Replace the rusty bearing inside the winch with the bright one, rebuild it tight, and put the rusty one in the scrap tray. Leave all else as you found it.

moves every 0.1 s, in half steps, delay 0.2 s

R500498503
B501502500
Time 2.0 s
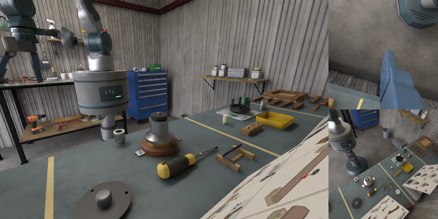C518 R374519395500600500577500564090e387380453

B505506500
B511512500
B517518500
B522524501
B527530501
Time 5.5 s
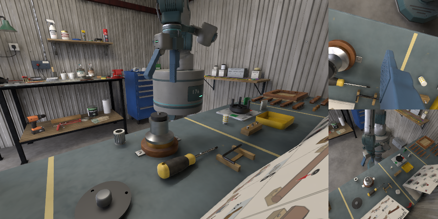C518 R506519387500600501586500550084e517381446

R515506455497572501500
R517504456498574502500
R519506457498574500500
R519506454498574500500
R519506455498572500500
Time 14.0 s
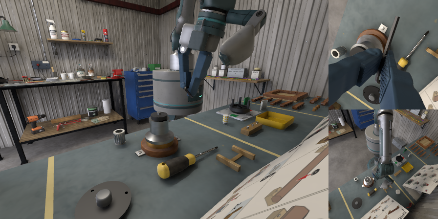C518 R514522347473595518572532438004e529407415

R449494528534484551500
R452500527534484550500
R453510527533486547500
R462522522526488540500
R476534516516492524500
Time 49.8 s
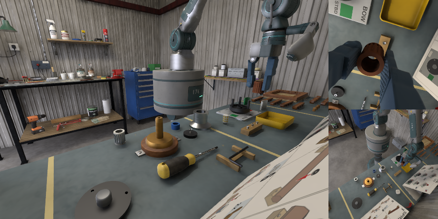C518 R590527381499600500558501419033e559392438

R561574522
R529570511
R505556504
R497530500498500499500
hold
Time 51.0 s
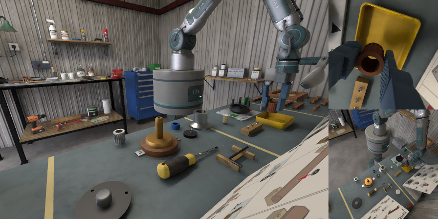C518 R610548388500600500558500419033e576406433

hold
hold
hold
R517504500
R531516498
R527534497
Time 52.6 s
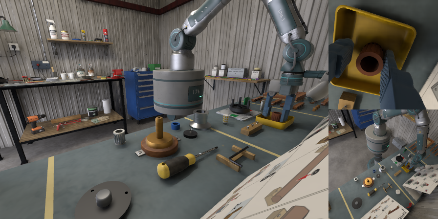C518 R615559386500600500558500419047e581415429

hold
hold
R499468502
R493436500
R471412496
R443406491
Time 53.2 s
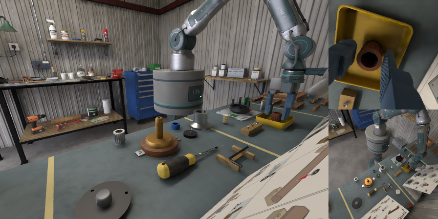C518 R615554386500600500558500419040e580414429

R414414483
R396430477
R388440474
R385444475
R380450475
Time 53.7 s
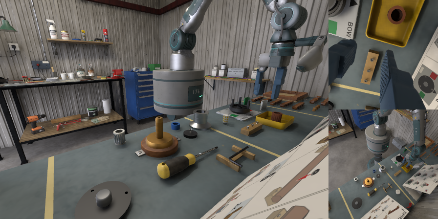C518 R595533382500600500558499419040e565397435

R375458475
R377472473
R378482472
R377490469
R375494465
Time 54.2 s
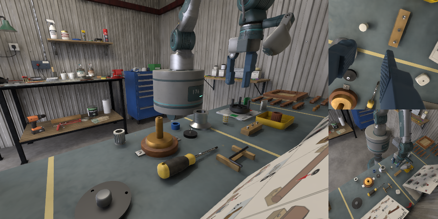C518 R563522374501600500558500419040e545388437

R370496466
R367496469
R372498472
R379500473499500502506
R381504474
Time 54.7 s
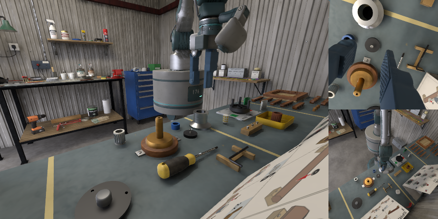C518 R528521365501600500558500419040e529389433

R378508474
R378510472
R377512469
R376516468
R376522468
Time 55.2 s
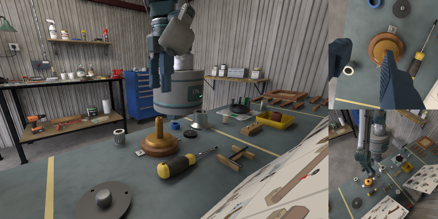C518 R496523357501600500558499419046e513395428

R391536474
R411554480
R447572489
R478582496
R493576503
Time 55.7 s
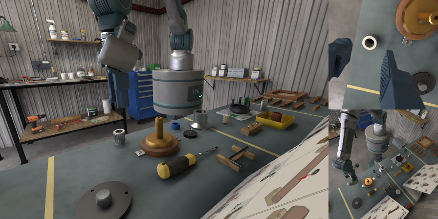C518 R467533349501600500558500419046e496408420

R496562505
R499534504
hold
hold
hold
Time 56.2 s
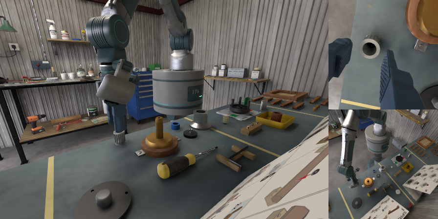C518 R465549349500600500558500419046e492419414

hold
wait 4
R501518506
R499540509
R497546510
R496534509500500500460
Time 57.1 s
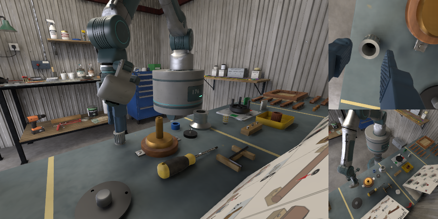C518 R466551349500600500558500419046e492420413

R497518510500500500460
R497504508500500500460
R498498506
R499498504500500500468
hold
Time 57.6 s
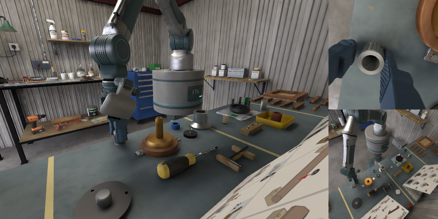C518 R465559351500600500558500419032e490425411

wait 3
R500472503
R500444503
R506416502
R519402501
R546404494
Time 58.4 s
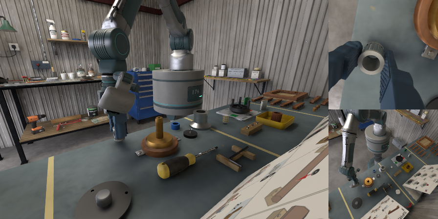C518 R464554351500600500558500419032e491421413

R574418489
R595436484
R603450480
R596472483
R579492486
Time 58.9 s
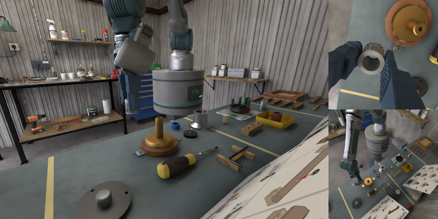C518 R479531349500600500558500419032e502407419

R549518491
R521534495
R503526500
R500508503
hold
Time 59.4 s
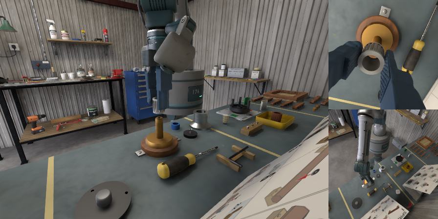C518 R497532345500600501558501419032e511407417

hold
R499504502
R499510502
R498514503
R498516503
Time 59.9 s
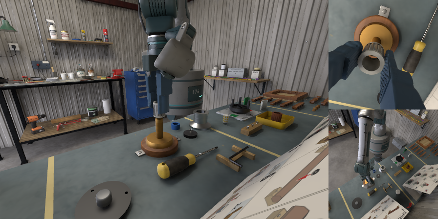C518 R497534345500600500558500419032e511408416

R498526503
R497536500
R497546500
R500550500
R500540500
